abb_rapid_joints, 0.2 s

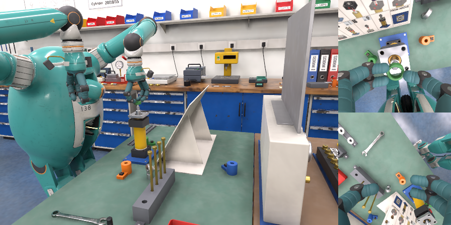R joints 89 89 -54 127 114 -99 -82, 321 -274 307, 0 0 -100, -81 59 0, 48, tips 0 -33 130, 12 32 131, -12 32 131. L joints 122 41 -94 106 -65 72 -21, 370 2 245, 0 0 -100, -25 -97 0, 21, tips 0 22 130, 12 -16 131, -12 -17 131. Torso joints 485. Base. Camera 816 -850 457, -33 91 -26, 94 33 -4
T_ROB_R: MoveAbsJ [88.9,89.3,-53.7,127.0,114.4,-99.1,-81.6], vmax, fine, tool0;
T_ROB_R: g_MoveTo 47.6;
T_ROB_R: Set_thumb [0.0,-33.0,129.8];
T_ROB_R: Set_index [11.5,31.7,130.8];
T_ROB_R: Set_middle [-11.5,31.7,131.0];
T_ROB_L: MoveAbsJ [122.1,41.1,-94.4,106.0,-64.6,72.4,-21.4], vmax, fine, tool0;
T_ROB_L: g_MoveTo 21.1;
T_ROB_L: Set_thumb [0.0,21.8,130.1];
T_ROB_L: Set_index [11.5,-16.3,131.1];
T_ROB_L: Set_middle [-11.5,-16.6,131.2];
Set_torso [484.6];
Set_base [0.0,0.0,0.0];

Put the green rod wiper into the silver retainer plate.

T_ROB_R: g_MoveTo 47.5;
T_ROB_R: Set_thumb [0.0,-32.8,129.8];
T_ROB_R: Set_index [11.5,31.8,130.8];
T_ROB_R: Set_middle [-11.5,31.8,130.9];
T_ROB_L: MoveAbsJ [121.6,40.9,-94.7,106.2,-65.3,71.9,-21.3], vmax, fine, tool0;
T_ROB_L: g_MoveTo 6.2;
T_ROB_L: Set_thumb [0.0,14.1,126.7];
T_ROB_L: Set_index [11.5,-10.2,128.4];
T_ROB_L: Set_middle [-11.5,-9.8,128.0];
